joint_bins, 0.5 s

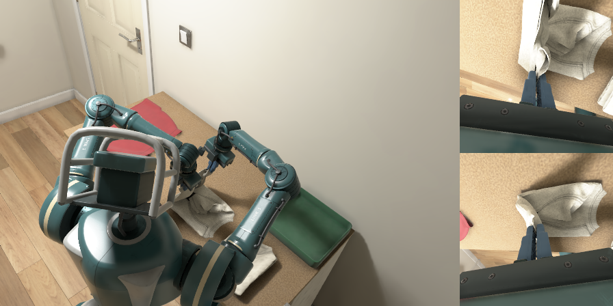R joints 112 13 -111 76 -55 69 73, 507 13 174, -3 26 -97, -32 -92 -24, 4. L joints 117 20 -104 115 -81 86 72, 381 56 172, 21 16 -96, -32 -92 -23, 4. Torso joints 333. Base. Camera -329 -362 1097, 69 26 -67, 42 -90 9

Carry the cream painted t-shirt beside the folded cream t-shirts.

121 174 120 178 112 95 125 0 117 78 121 111 120 129 158 0 128 128 128 128
